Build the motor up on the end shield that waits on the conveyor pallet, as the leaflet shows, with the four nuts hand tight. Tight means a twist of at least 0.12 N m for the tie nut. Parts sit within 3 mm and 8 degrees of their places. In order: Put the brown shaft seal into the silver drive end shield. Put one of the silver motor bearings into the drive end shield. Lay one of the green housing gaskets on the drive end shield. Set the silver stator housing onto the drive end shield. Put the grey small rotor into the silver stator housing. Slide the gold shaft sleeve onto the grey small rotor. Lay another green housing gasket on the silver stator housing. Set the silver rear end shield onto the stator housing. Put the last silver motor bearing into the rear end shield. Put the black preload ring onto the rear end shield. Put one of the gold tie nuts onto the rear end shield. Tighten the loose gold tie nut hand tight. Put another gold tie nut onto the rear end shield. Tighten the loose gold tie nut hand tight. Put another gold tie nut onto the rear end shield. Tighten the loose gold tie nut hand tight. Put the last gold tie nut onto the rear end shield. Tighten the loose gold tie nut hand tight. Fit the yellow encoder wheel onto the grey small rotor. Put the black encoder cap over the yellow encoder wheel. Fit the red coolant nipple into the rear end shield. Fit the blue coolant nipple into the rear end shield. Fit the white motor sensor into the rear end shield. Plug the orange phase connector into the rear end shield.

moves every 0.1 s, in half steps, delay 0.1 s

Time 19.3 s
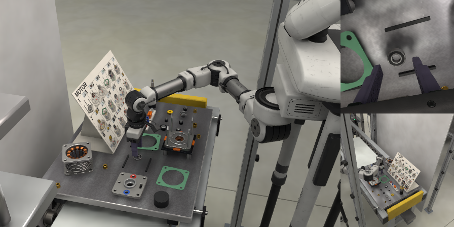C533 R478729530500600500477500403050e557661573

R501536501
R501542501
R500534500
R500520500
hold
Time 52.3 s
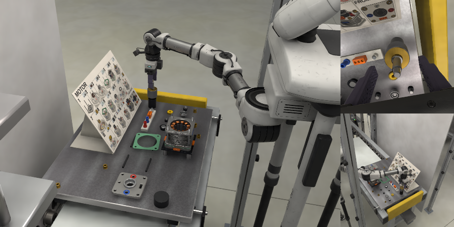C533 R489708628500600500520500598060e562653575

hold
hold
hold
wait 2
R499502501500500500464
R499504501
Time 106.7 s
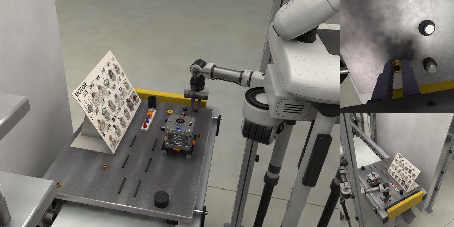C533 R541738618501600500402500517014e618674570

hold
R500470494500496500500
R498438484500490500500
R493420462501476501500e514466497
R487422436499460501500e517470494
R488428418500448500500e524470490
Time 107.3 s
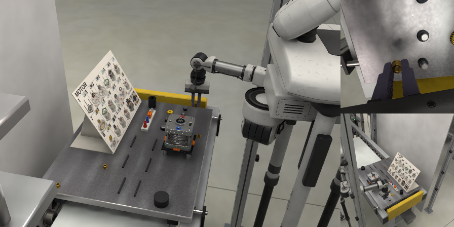C533 R540725613500600501400500505014e620670569

R491432410499442499500e524468490
R489436405499438499500e511490494
R488438407497438500500e506510497
R487446403497436500500e500514500
R488450398499436499500e499490501
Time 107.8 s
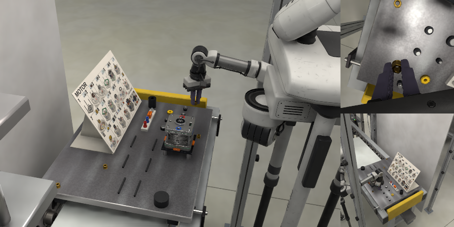C533 R538708589499600501411500454014e624666567

R487452394500434500500e497458500
R484456394500432500500e496430499
R485464398499434499500e494422497
R488476407499440499500e489448500
R491498432497456500500
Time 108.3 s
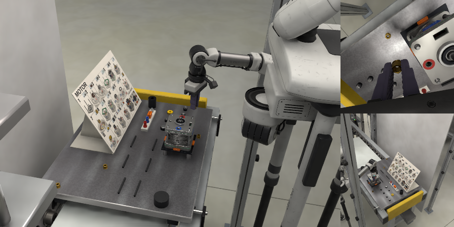C533 R534697560500600502456502410014e623652567

R491514458497474500500
R494516480497488500500
hold
hold
hold
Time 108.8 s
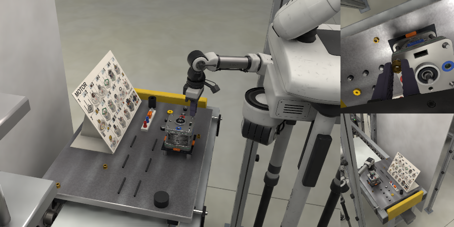C533 R533699554500600500468500405014e621653568

R500506500
R499514499
R497518500
R499514501
R499508501
R500502500
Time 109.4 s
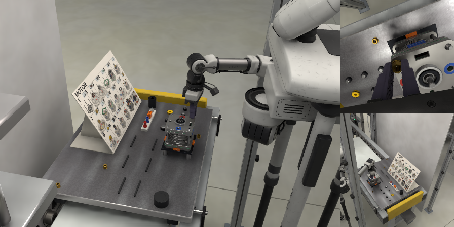C533 R533702554500600500468500405014e621655568

hold
hold
R500502500501546501500
R500502500501594501500
R500502500500616500500
R500502500500616500500
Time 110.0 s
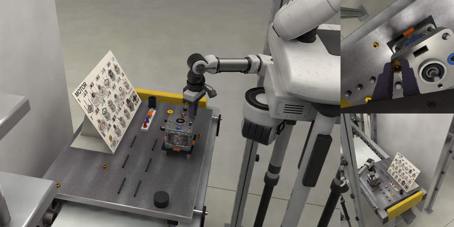C533 R533702555500600501431500427014e622650567

R499502499499616501500
R499502499499616501500
R499502499499616501500
R499502499499616501500
R499502499500618500500e499490499
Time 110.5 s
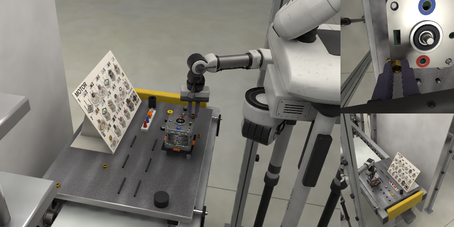C533 R533702555500600501401500513014e623643566

R499502499500618500500
R499502499499616501500e501488496
R499502499499616501500e500504500
R499502499499616501500e500504500
R499502499500616500500e501496499
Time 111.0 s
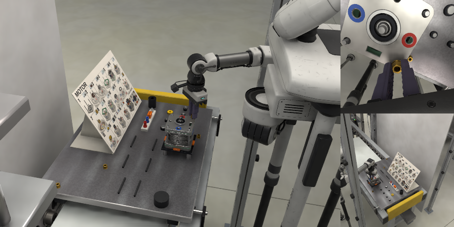C533 R533702555500600500472500596014e623640565

R499502499500616500500e500508503
R499504499500616500500
R499502499501616501500e501504501
R497502500501618501500e501504501
R497504500499618501500
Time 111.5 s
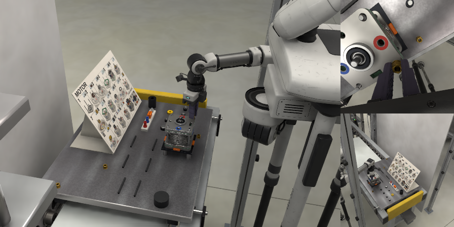C533 R533702554500600500562500579014e623640565

R497504500499616501500e497490497
R497504500500616500500e497504503
R499504499500616500500e500506503
R499504499500616500500e501512504
R499504499499616501500
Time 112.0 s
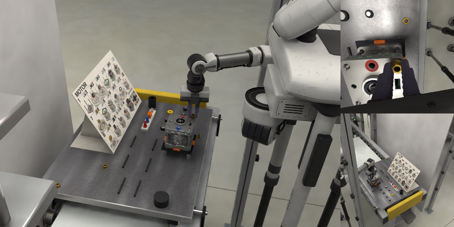C533 R533702554500600500597500475014e622639565

R497504500499616501500e499488496
R499504499500610500500e500488497
R499504499500570500500
R499504499500528500500
hold
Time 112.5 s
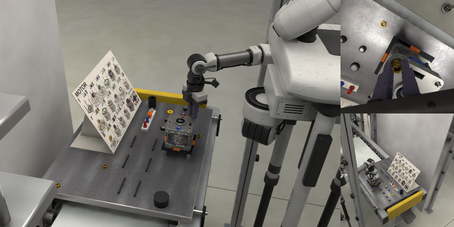C533 R533702554500600500547500411014e622637564

hold
R499504499500498500515
R499504499500498500511
hold
hold
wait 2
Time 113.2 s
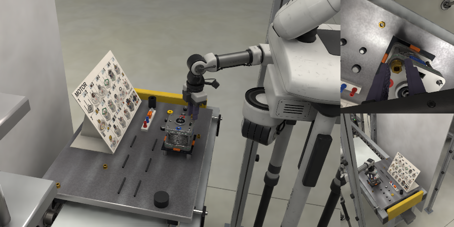C533 R532703554500600500546500411025e622637564

R501500501500492500500
R501500501500452500500
R499498501500406500500
R499498501500384500500
R500500500500380500500
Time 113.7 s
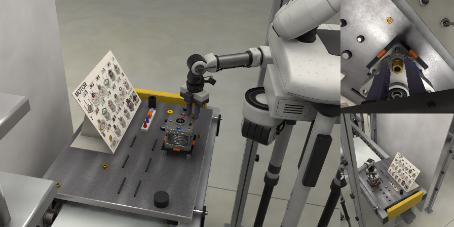C533 R533703554500600500586500448025e622642565

R500500500500380500500e497542511
R500500500500378500500
R500500500500378500500
R500500500500380500500
R500500500501380499500
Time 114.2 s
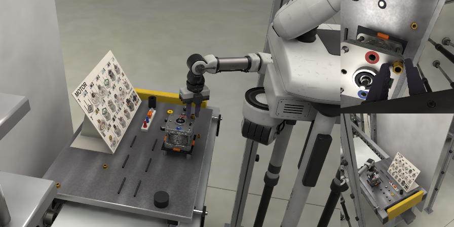C533 R533702554500600499590501543025e622650567

R500500500501380499500e494536509
R500500497500378500500
R500500497500378500500e503502500
R500500500500380500500e501490499
R501500501500380500500
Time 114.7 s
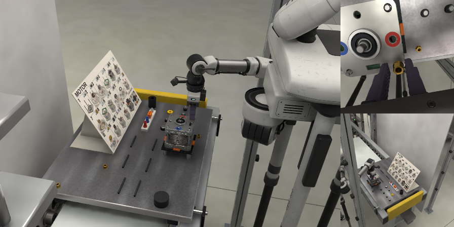C533 R533702554500600500504500600025e621657569

R500500500500380500500e501496499
R500500500500380500500e503488497
R500498500500380500500
R500498500500378500500e500500500
R500500500500378500500e501492499
